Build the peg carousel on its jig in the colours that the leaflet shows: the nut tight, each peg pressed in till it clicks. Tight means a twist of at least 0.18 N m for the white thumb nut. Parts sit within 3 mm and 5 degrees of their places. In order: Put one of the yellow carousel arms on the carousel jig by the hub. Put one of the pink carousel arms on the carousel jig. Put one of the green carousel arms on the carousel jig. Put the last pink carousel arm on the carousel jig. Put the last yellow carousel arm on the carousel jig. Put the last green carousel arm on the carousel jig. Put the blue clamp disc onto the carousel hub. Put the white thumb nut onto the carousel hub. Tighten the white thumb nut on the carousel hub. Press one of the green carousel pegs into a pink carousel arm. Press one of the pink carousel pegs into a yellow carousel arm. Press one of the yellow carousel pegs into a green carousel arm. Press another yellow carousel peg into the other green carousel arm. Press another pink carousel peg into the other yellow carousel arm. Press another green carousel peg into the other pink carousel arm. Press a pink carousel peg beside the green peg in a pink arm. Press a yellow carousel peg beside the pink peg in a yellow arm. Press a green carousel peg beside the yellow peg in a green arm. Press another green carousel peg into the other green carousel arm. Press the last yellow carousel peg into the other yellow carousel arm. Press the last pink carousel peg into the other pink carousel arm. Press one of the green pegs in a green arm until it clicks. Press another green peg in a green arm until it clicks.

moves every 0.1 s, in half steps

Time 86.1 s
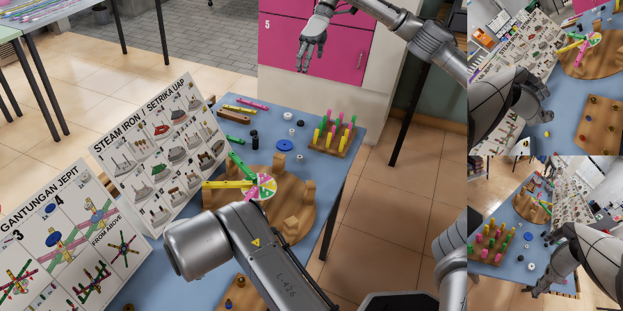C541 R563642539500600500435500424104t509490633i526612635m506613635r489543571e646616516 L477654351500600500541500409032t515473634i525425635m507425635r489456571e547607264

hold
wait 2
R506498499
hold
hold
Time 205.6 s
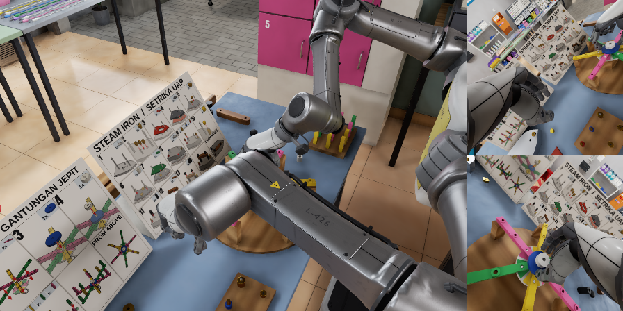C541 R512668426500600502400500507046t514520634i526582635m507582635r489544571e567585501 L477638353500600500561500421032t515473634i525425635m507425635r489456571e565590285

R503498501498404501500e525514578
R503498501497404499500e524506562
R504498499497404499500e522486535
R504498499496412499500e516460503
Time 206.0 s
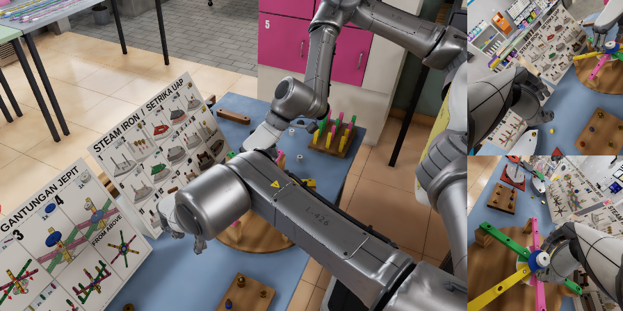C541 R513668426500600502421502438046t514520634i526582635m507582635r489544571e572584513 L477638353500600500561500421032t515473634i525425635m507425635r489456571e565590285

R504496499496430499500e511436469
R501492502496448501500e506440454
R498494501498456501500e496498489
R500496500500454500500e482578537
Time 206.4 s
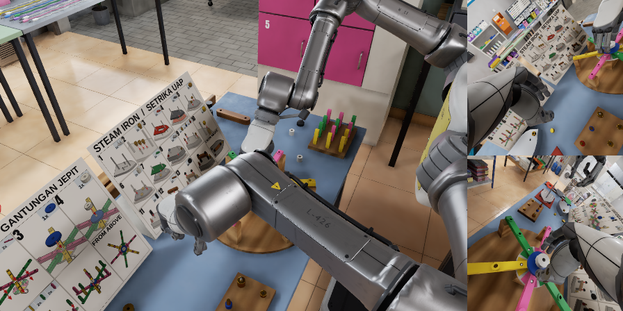C541 R512668426500600501453500412046t514520634i526582635m507582635r489544571e573576508 L477638353500600500561500421032t515473634i525425635m507425635r489456571e565591285

R504500501500438500500e476648556
R504500505500422500500e473654527
R506498505499412498500e469620482
R508496498501406497500e463584443
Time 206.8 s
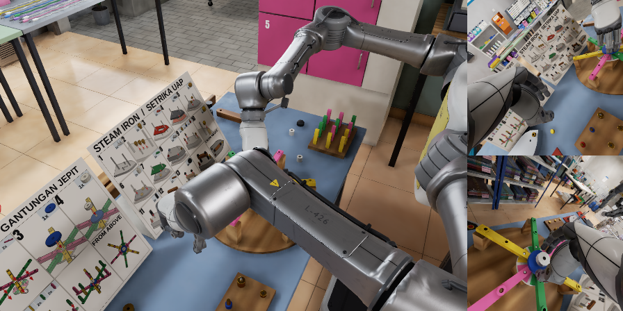C541 R513668427499600500510500401046t514520634i526582635m507582635r489544571e568604515 L476638354500600500561500421032t515473634i525425635m507425635r489456571e565590285

R507496496501418497500e468552431
R504496499502440499500e476526438
R503500503502466499500e484512457
hold
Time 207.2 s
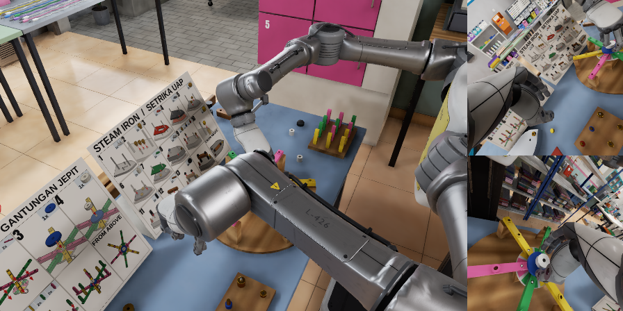C541 R513667426500600499547499412046t514520634i526582635m507582635r489544571e564611504 L477638353500600500561500421032t515473634i525425635m507425635r489456571e565591285

R503498503502498499500
hold
Rm500499500
R500498500500506500500t501504500i500496500m500495500
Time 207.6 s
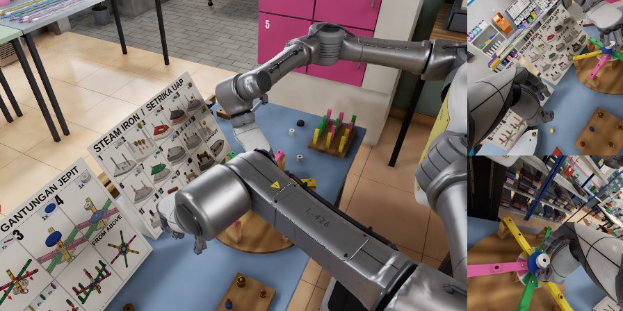C541 R513667426500600500547500412046t514520634i526582635m507582635r489544571e563611503 L477638353500600500561500421032t515473634i525425635m507425635r489456571e565591285

R500498500500512500500
R500498500501516502500i500496500
R500498500501516502500t500502500i500499500
R503496501500510500500t501512498i499495499m499494498r500500498
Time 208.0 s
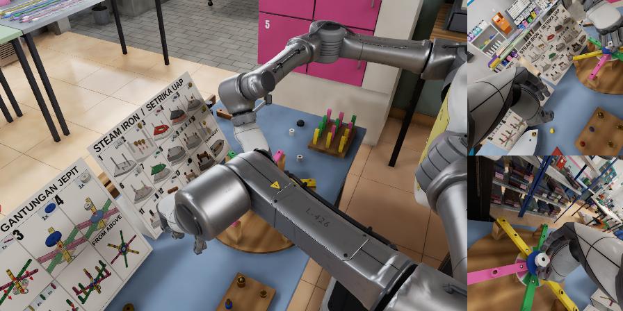C541 R512667426500600500537500407037t514524634i526578635m507577635r489544571e564610506 L477638353500600500561500421032t515473634i525425635m507425635r489456571e565591285

Rt500500501i500499500m499500500r500499500
Rt500504500i500498500m500498500r500499500
Rt499496501i500501501m500503501r500500501
Rt500499500m500500501
Rt500503500i500497500m500497500
Rt501505500i500495500m500495500
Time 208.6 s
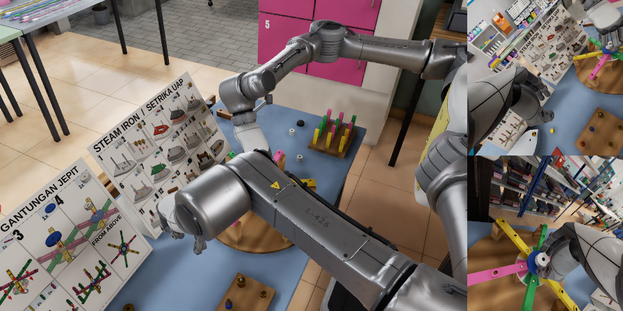C541 R512667426500600500536500407033t515526634i525576635m507575636r489543571e564610506 L477638353500600500561500421032t515473634i525425635m507425635r489456571e565591285

Ri500495500m500495500
Rt500499500i500495500m500495500
Ri500495500m500495500
R502498499500502500500i500497500m500495500
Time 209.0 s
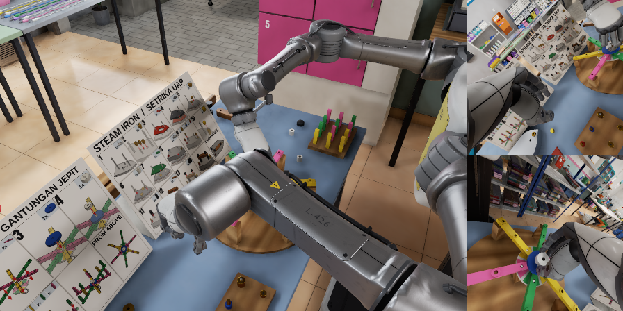C541 R512667426500600500536500407026t515527634i526570636m507569636r489543571e564610506 L477638353500600500561500421032t515473634i525425635m507425635r489456571e565591285

R502498499500510500500t501505499i500499499m500499499
R503500501500522500500t501511498i500499499m500499499r500500498
R503500501501536502500t501513497i500498499r500500497
R503498501501548502500t501512498m500497499r500500497e517470534
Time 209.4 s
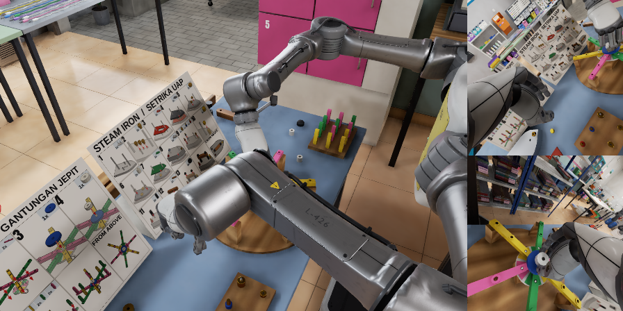C541 R512667426500600501520501402024t515529634i526570635m507568635r489543570e566608510 L477638353500600500561500421032t515473634i525425635m507425635r489456571e565591285

R504496501498554501500t501511498i499495499m500496498r500500497e519458534
R504498501498556501500t501512498i499494499m500495498r500500497
R504500501501556502500t501512497r500500497
R504500501501556502500t501512497i499494498r500500497
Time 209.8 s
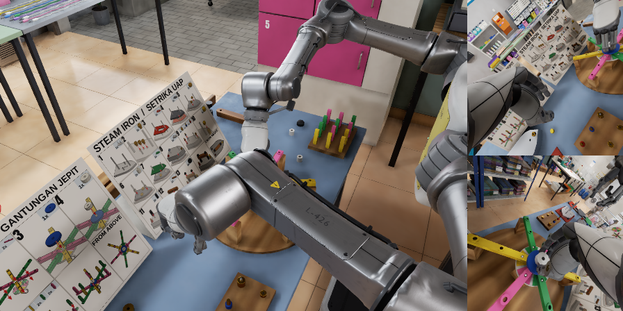C541 R512667426500600501479501402023t515529634i526569635m507568635r489544566e570597516 L477638353500600500561500421032t515473634i525425635m507425635r489456571e565591285

R503498501499556503500t501513496r500501497
R503498501499556503500t501513496r500501497
R504498501498554501500t501513497r500501497
R504500501500554500500t501512497r500501498
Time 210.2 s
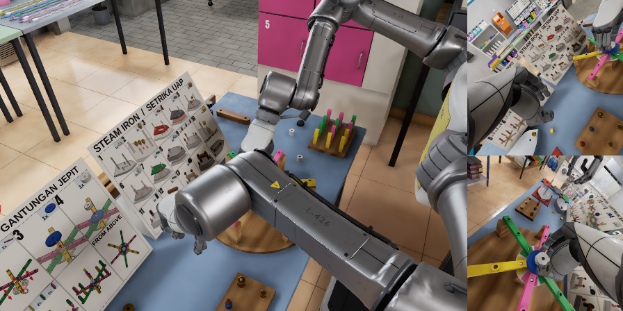C541 R512667426500600501441501420023t515530634i526569635m507568635r489545562e573582513 L477638353500600500561500421032t515473634i525425635m507425635r489456571e565591285

R503500501500556500500t501512497
R503498501499556503500t501512497r500502499
R502498499499556503500t501513497
R502500499501556502500t501512497
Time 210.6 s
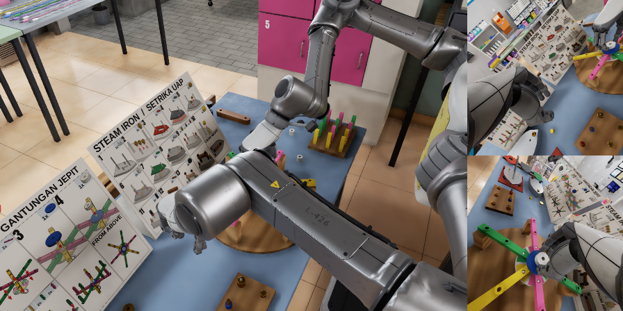C541 R512667427500600500413500451023t515529634i526569635m507568635r489547560e572588515 L477638353500600500561500421032t515473634i525425635m507425635r489456571e565591285

R503500501500556500500t501513497
R501498502500556500500t501513497e483502466
R501498502502556499500t501513497e482496455
R503498501503556501500t501513497e480496452
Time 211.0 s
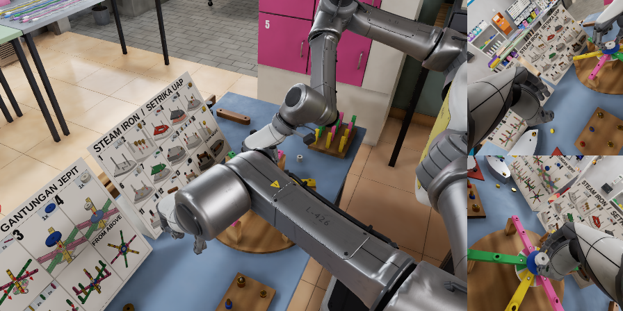C541 R512667427500600500400500492023t515529634i526569635m507567635r489547560e569589509 L477638353500600500561500421032t515473634i525425635m507425635r489456571e565590285

R503498501503556501500t501513497e482496449
R501498502502556499500t501513497e483496447
R501498502502556499500t501513497e484498444
R501498502502556499500t501513497e484500444
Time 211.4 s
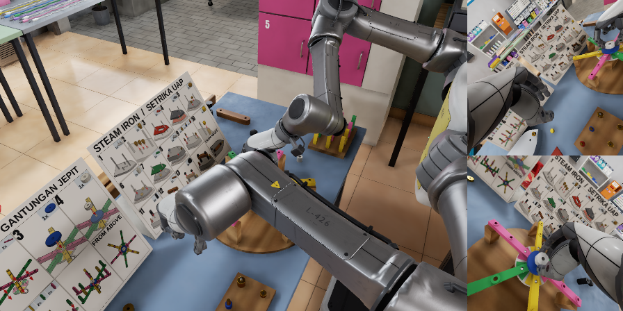C541 R512667427500600499404500528023t515529634i526569635m507567635r489547560e565588499 L477638353500600500561500421032t515473634i525425635m507425635r489456571e565590285

R503498501502558499500e484504444
R503500501503558501500e486506443
R503500501503556501500t501513497i499495499e488508443
R505500503502556499500e489510447
